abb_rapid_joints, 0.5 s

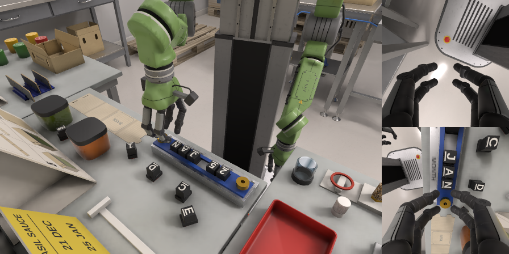R joints -19 -37 85 62 56 -143 83, 409 -88 924, 0 0 -100, 99 -15 0, 20, tips 19 -18 147, 18 18 146, -18 18 146, -18 -18 146. L joints -4 -56 37 68 15 -57 41, 126 194 577, 0 0 -100, -93 -36 0, 30, tips 18 23 147, 18 -23 146, -18 -23 146, -18 23 146. Torso joints 736. Base. Camera 802 169 1317, -70 -34 -64, -41 91 -3
T_ROB_R: MoveAbsJ [-18.6,-37.0,85.2,62.3,56.1,-143.1,83.2], vmax, fine, tool0;
T_ROB_R: g_MoveTo 20.5;
T_ROB_R: Set_thumb [18.8,-18.1,146.6];
T_ROB_R: Set_index [18.4,18.4,146.5];
T_ROB_R: Set_middle [-18.4,18.2,146.5];
T_ROB_R: Set_ring [-18.4,-18.4,146.4];
T_ROB_L: MoveAbsJ [-4.1,-56.0,37.1,67.6,15.1,-56.7,40.6], vmax, fine, tool0;
T_ROB_L: g_MoveTo 30.4;
T_ROB_L: Set_thumb [18.5,23.1,146.5];
T_ROB_L: Set_index [18.4,-23.2,146.4];
T_ROB_L: Set_middle [-18.4,-23.2,146.4];
T_ROB_L: Set_ring [-18.4,23.3,146.5];
Set_torso [735.9];
Set_base [0.0,0.0,0.0];

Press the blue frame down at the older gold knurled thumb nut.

T_ROB_R: MoveAbsJ [-23.4,-27.8,78.6,61.7,60.1,-147.8,41.3], vmax, fine, tool0;
T_ROB_R: g_MoveTo 20.6;
T_ROB_R: Set_thumb [18.8,-18.4,146.7];
T_ROB_R: Set_index [18.4,18.1,146.2];
T_ROB_R: Set_middle [-18.4,18.1,146.5];
T_ROB_R: Set_ring [-18.4,-18.7,146.9];
T_ROB_L: MoveAbsJ [-4.1,-56.2,37.6,67.2,15.1,-56.6,40.5], vmax, fine, tool0;
T_ROB_L: g_MoveTo 30.5;
T_ROB_L: Set_thumb [18.4,23.4,146.9];
T_ROB_L: Set_index [18.4,-23.1,147.1];
T_ROB_L: Set_middle [-18.4,-23.1,147.1];
T_ROB_L: Set_ring [-18.4,23.1,147.1];
Set_base [0.1,0.0,0.0];
